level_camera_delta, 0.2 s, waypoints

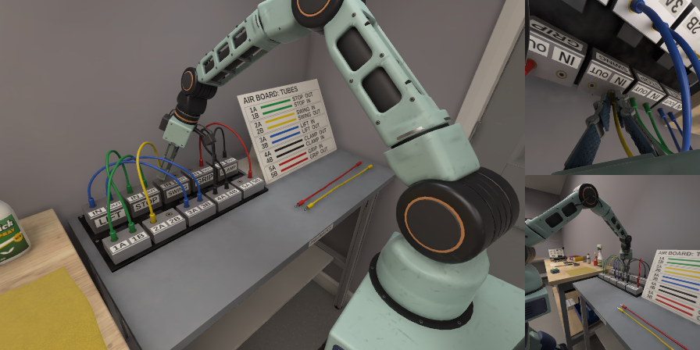R -265 426 702, -43 90 1, -1 1 -100, 11. Base. Camera 518, 2 52 85, 100 -4 0

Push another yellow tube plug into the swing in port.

R501515498500500499489 B500500500
